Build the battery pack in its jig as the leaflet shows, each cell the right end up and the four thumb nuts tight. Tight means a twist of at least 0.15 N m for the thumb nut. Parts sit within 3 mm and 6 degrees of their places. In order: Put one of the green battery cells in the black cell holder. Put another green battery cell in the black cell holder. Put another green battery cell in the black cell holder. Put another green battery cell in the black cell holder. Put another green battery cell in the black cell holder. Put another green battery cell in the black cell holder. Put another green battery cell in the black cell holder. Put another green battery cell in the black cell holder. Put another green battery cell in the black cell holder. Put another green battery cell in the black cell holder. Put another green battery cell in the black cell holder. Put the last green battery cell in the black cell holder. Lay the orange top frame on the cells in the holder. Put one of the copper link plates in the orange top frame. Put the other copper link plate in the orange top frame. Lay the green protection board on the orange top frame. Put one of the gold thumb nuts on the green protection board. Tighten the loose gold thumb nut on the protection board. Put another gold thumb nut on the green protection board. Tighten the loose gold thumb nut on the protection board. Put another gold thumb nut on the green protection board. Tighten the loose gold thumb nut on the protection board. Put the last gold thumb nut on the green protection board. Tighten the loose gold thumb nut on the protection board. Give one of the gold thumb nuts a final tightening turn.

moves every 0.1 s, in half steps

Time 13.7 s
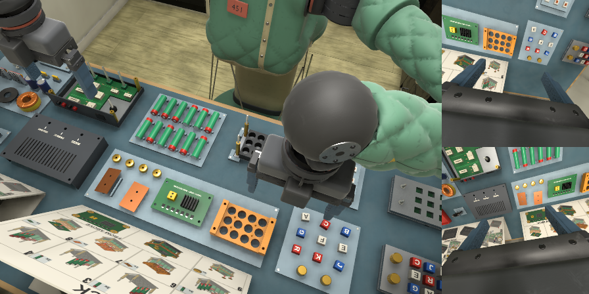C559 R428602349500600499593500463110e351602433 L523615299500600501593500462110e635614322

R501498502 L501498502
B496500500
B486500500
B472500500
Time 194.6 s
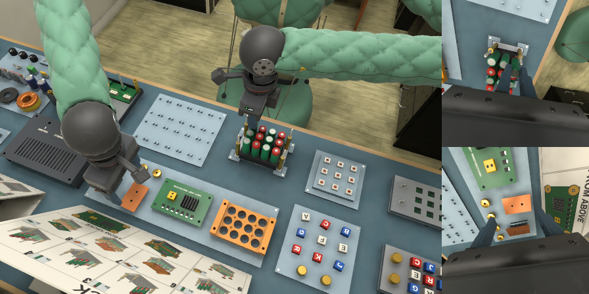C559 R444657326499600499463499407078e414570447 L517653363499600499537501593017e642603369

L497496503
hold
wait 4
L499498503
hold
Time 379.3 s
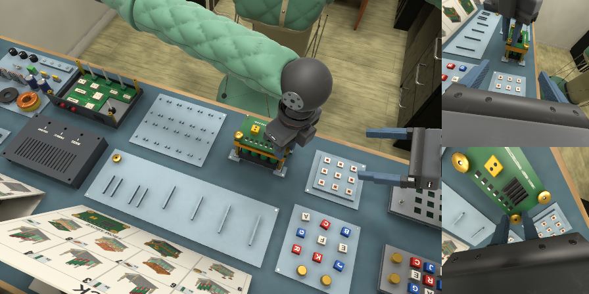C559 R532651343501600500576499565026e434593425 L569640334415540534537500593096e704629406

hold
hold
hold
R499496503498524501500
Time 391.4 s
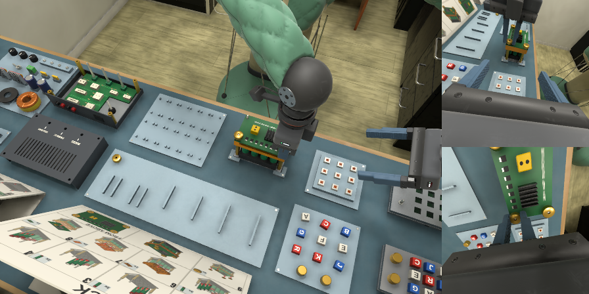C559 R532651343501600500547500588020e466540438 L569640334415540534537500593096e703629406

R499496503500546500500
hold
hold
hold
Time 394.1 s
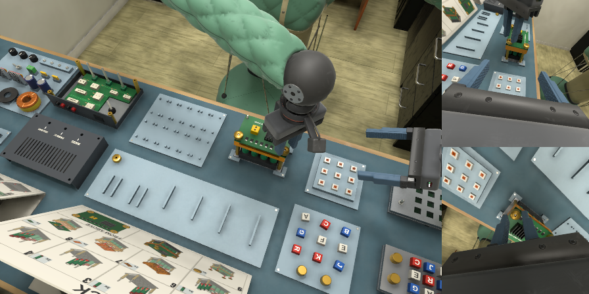C559 R532648343499600500417499444026e442568430 L569640334415540534537500593096e703629406

R501498502500390500500
R499498503500386500500e497550480
R499498503500386500500
R499498503500388500500
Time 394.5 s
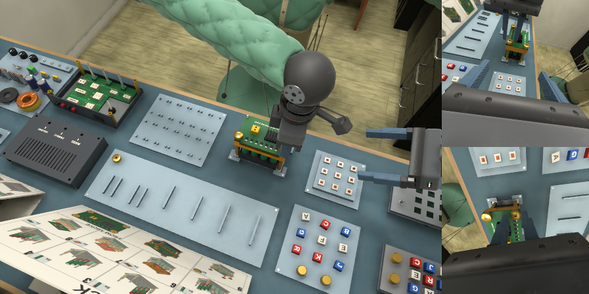C559 R532648343500600500484500401026e438576428 L569640334415540534537500593096e703629406

R499496503500386500500
R499496503500390500500e501538487
R499498503498386501500
R500498504500388500500
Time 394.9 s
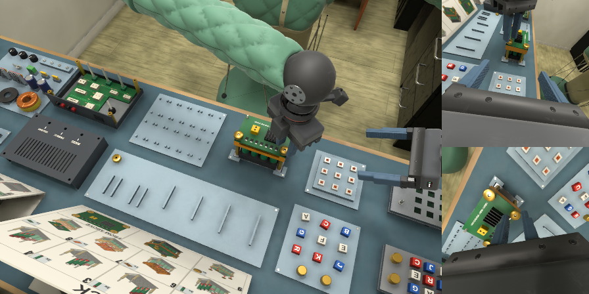C559 R532648343500600499561499421026e436582427 L569640334415540534537500593096e703629406

R499498503500388500500
R499496503500390500500e506534487
R499496503498386501500
R499496503500386500500
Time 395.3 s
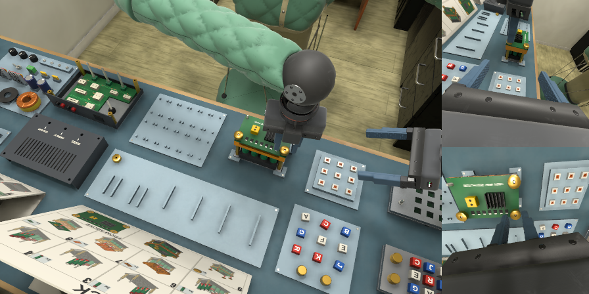C559 R532648342501600499599499489026e435588426 L569640334415540534537500593096e703629406

R499498503500388500500e508532488
R499496503500388500500
R499498503498394501500
R501504502500434500500
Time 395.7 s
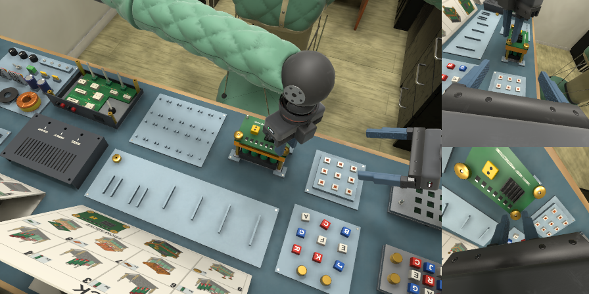C559 R532648342501600499579499561026e434593425 L569640334415540534537500593096e703629406

R501510504500472500500
R500512504
R499512503
R498506501
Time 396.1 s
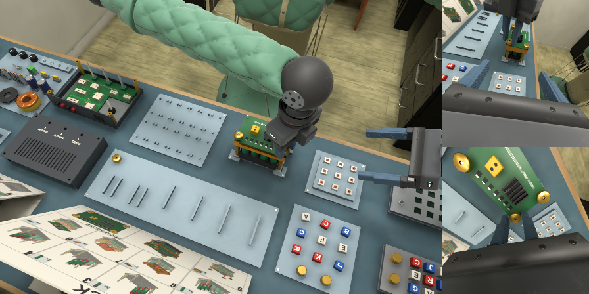C559 R532651342501600500576499565026e434595424 L569640334415540534537500593096e703629406

hold
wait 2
R500496504500500500474
hold
hold
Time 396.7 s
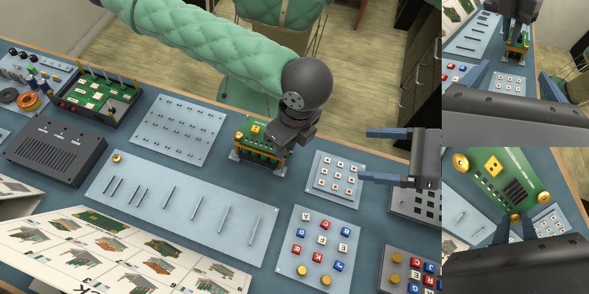C559 R532651343501600500576499565021e434595424 L569640334415540534537500593096e703629406

hold
R499498503500524500500
R499498503500568500500e513494495
R499498503500600500500
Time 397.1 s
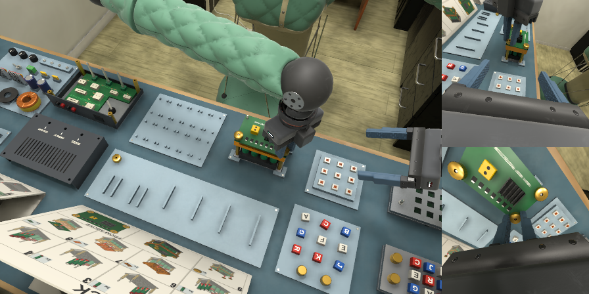C559 R532651342501600500588499548020e434594425 L569640334415540534537500593096e704629406

R499498503500614500500
R499498503500612500500
R499498503500610500500e516484496
R499498503500614500500
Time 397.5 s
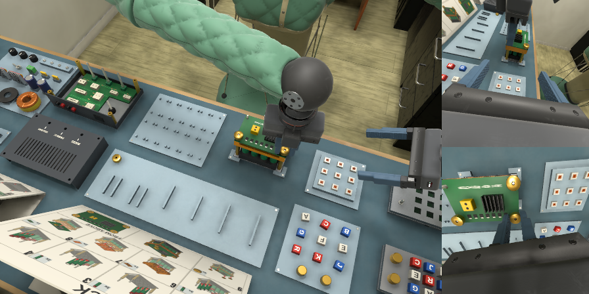C559 R532651342501600499595499469020e435590425 L569640334415540534537500593096e703629406

R499498503500612500500
R499498503500614500500e518484497
R497496503500616500500
R497496503500612500500
